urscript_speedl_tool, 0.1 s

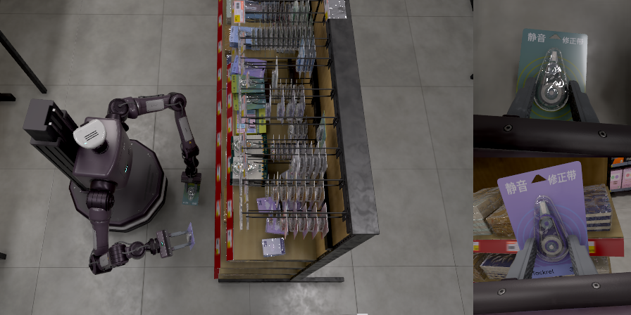R -183 1793 334, 94 18 28, 26 11 -96, 40. L -226 2367 721, -5 84 -54, -100 0 9, 40. Base. Camera 2490, 2 93 37, 100 -2 0

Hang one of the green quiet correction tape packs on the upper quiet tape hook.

speedl(in_tool([0.034, -0.005, -0.001, 0.00, 0.00, 0.00]), a=5) # right
rq_move(178) # right
speedl(in_tool([0.016, 0.000, -0.025, 0.00, 0.00, 0.00]), a=5) # left
rq_move(178) # left
set_base([0.000, 0.000, 0.00])
